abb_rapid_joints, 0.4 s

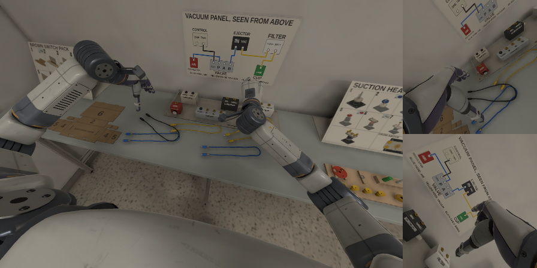R joints 45 20 -56 103 -29 -66 43, 677 -64 235, 78 -25 -58, 63 31 71, 72, tips 15 -12 123, 15 106 124, 6 43 74, -10 40 66, -22 39 60. L joints 41 68 -25 119 61 -84 36, 517 351 244, 0 0 -100, -100 0 0, 96, tips 15 12 123, 21 -106 124, 4 -106 125, -13 -107 122, -28 -104 102. Torso joints 763. Base. Head 14 52. Camera 122 18 607, 59 15 -79, 24 -97 0
T_ROB_R: MoveAbsJ [44.8,19.8,-55.8,103.2,-28.6,-66.3,43.5], vmax, fine, tool0;
T_ROB_R: g_MoveTo 71.7;
T_ROB_R: Set_thumb [15.1,-12.3,123.0];
T_ROB_R: Set_index [15.4,105.5,123.8];
T_ROB_R: Set_middle [6.0,43.4,74.2];
T_ROB_R: Set_ring [-9.8,40.1,66.2];
T_ROB_R: Set_little [-21.7,38.6,59.8];
T_ROB_L: MoveAbsJ [41.2,68.1,-25.2,118.5,60.9,-83.7,35.9], vmax, fine, tool0;
T_ROB_L: g_MoveTo 96.0;
T_ROB_L: Set_thumb [15.0,12.0,123.1];
T_ROB_L: Set_index [21.1,-105.6,124.2];
T_ROB_L: Set_middle [3.9,-106.2,125.3];
T_ROB_L: Set_ring [-12.6,-106.9,121.5];
T_ROB_L: Set_little [-28.2,-104.4,102.2];
Set_torso [763.2];
Set_base [0.0,0.0,0.0];
Set_head [13.9,52.2];

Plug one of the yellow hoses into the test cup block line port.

T_ROB_R: MoveAbsJ [48.2,15.6,-44.9,99.2,-3.9,-82.5,38.9], vmax, fine, tool0;
T_ROB_R: g_MoveTo 71.6;
T_ROB_R: Set_thumb [14.9,-12.0,123.1];
T_ROB_R: Set_index [15.6,105.6,124.2];
T_ROB_R: Set_middle [6.0,43.3,74.1];
T_ROB_R: Set_ring [-9.8,40.1,66.1];
T_ROB_R: Set_little [-21.6,38.6,59.7];
T_ROB_L: MoveAbsJ [41.1,68.1,-25.2,118.5,60.8,-83.6,35.9], vmax, fine, tool0;
Set_torso [764.0];
